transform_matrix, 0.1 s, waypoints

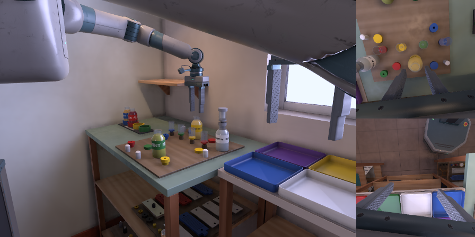R 541 -325 252, 0 0 -100, 0 100 0, 128. L 685 342 157, 0 0 -100, -21 98 0, 54. Base. Camera 133 -619 374, 41 88 -23, 90 -43 -3
right matrix: -1.000 0.000 -0.002 0.541 0.000 1.000 0.001 -0.325 0.002 0.001 -1.000 0.252; gripper: 0.128
left matrix: -0.977 -0.214 0.001 0.685 -0.214 0.977 -0.002 0.342 -0.001 -0.002 -1.000 0.157; gripper: 0.054
base: 0.000 0.000 0.000

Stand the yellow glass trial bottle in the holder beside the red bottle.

right matrix: -1.000 0.000 -0.001 0.541 0.000 1.000 0.001 -0.324 0.001 0.001 -1.000 0.252
left matrix: -0.976 -0.216 -0.001 0.684 -0.216 0.976 0.003 0.342 0.000 0.003 -1.000 0.147
base: 0.000 0.000 -0.001
